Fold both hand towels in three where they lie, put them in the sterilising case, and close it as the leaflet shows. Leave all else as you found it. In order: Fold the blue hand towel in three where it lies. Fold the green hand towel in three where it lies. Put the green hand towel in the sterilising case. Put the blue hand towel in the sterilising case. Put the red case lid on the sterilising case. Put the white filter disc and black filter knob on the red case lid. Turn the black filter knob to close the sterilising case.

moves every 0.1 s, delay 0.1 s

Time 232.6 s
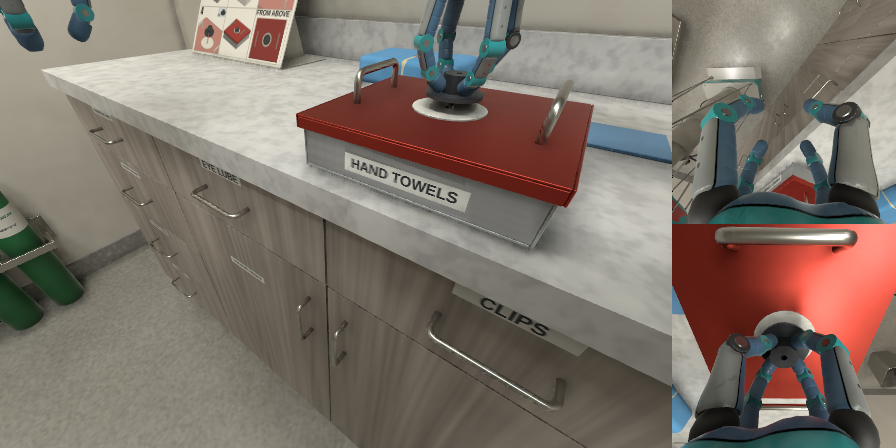C539 R529518335500600500401500483023t500481623i519500622m500518623r482500623e591468297 L430507325500600500431500572060t500537623i537500623m500463623r463500623e377448276 E500539

R500495499
hold
hold
R500500499
R500502498
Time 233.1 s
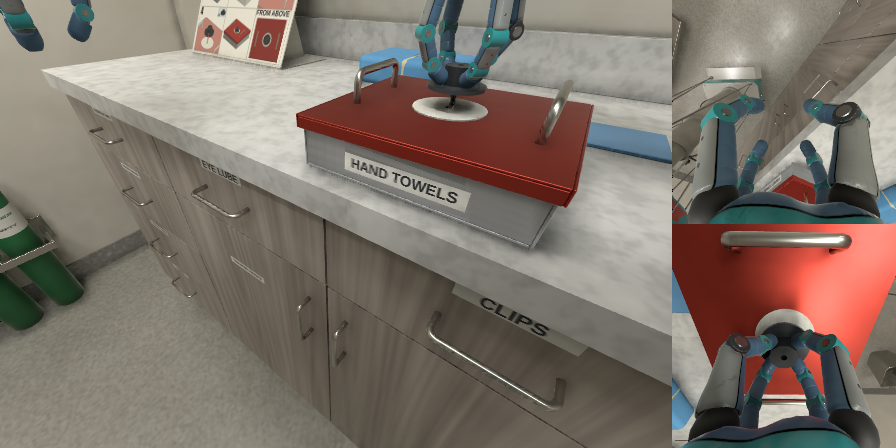C539 R529517335500600500401500483023t500481623i519500622m500518623r482500623e591467297 L430507325500600500431500572060t500537623i537500623m500463623r463500623e377448276 E500539

R500503498
R500503499
R500504499
R500504499
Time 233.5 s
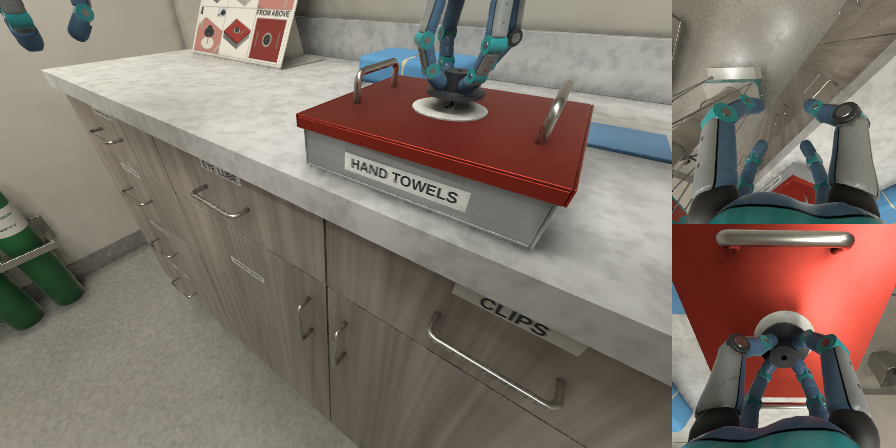C539 R529519335500600500401500483023t500481623i519500622m500518623r482500623e591468297 L430507325500600500431500572060t500537623i537500623m500463623r463500623e377448276 E500539

R500503499
R500502499
R500501499
hold
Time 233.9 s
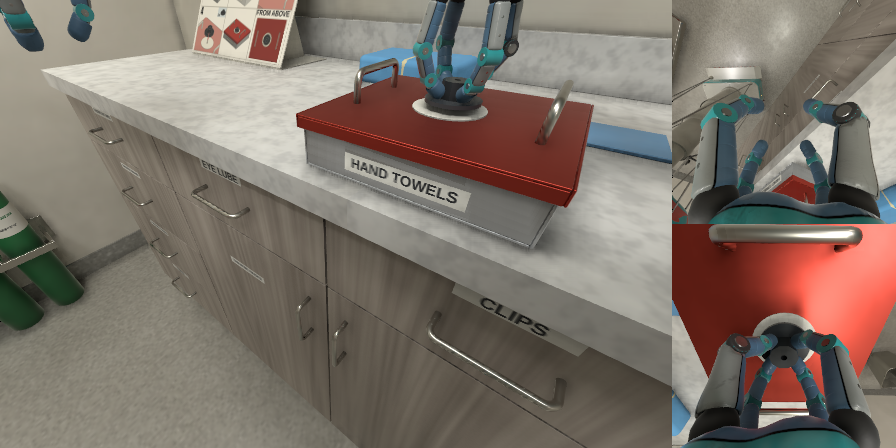C539 R529520335500600500401499483023t500481623i519500622m500518623r482500623e591469297 L430507325500600500431500572060t500537623i537500623m500463623r463500623e377448276 E500539

hold
hold
R500500499
R500502499
R500503499
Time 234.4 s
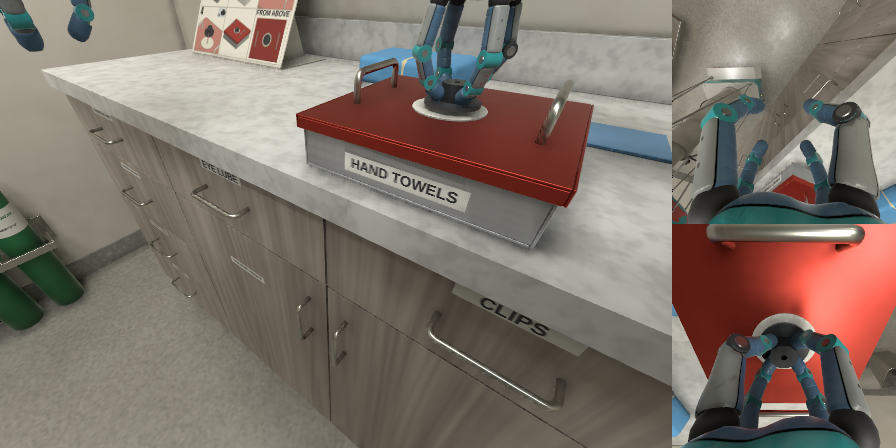C539 R529521335500600500401500483023t500481623i519500622m500518623r482500623e591469297 L430507325500600500431500572060t500537623i537500623m500463623r463500623e377448276 E500539

R500504499t500514493i481500491m500479489r521500489
R500506499t500516492i479500489m500477487r523500487
R500507499t500517491i477500487m500475485r525500485
R500508499
R500510499
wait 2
